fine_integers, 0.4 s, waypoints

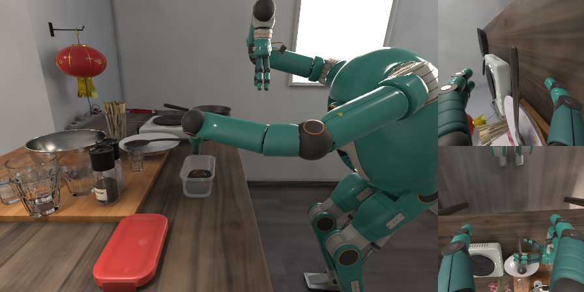R 438 -24 260, 0 0 -100, 0 100 0, 126, tips 0 -75 146, 12 74 147, -12 74 147. L 658 22 74, 3 -89 -45, 8 45 -89, 123, tips 0 68 146, 12 -72 146, -12 -71 147. Camera 593 879 345, -1 -94 -34, -100 1 1
43803,-2428,25976,25,31414,18,12610,0,-7487,14559,1151,7361,14675,-1152,7361,14675,65812,2233,7434,767,26143,-16130,12289,0,6845,14649,1151,-7167,14648,-1152,-7141,14657

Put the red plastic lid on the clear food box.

43848,-2385,25979,25,31416,9,12610,0,-7487,14559,1152,7360,14675,-1151,7360,14675,66093,6837,12887,1570,26269,-15131,12610,0,7740,14289,1152,-7150,14609,-1151,-7132,14665
